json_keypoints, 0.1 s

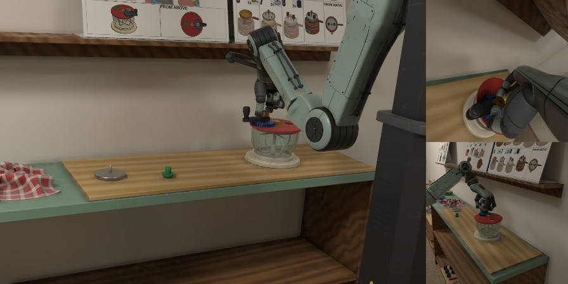R 587 -53 972, 0 1 -100, 60 -80 0, 10, tips 22 35 128, 24 76 130, 8 52 77, -13 50 70. Camera -775 794 1303, 86 -43 -25, -43 -90 7
{"arm": {"points": [586.2, -53.8, 1092.0, 577.7, -41.2, 972.0, 595.7, -65.0, 971.9], "thumb": [22.4, 35.1, 128.4], "index": [23.5, 75.8, 130.3], "middle": [8.4, 52.3, 77.5], "ring": [-13.3, 49.6, 69.5]}}

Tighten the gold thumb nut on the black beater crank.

{"arm": {"points": [585.1, -53.2, 1091.3, 578.8, -40.2, 971.3, 592.9, -65.0, 971.3], "thumb": [22.4, 35.1, 127.8], "index": [23.5, 75.3, 129.8], "middle": [8.4, 52.3, 77.9], "ring": [-13.3, 49.4, 69.9]}}
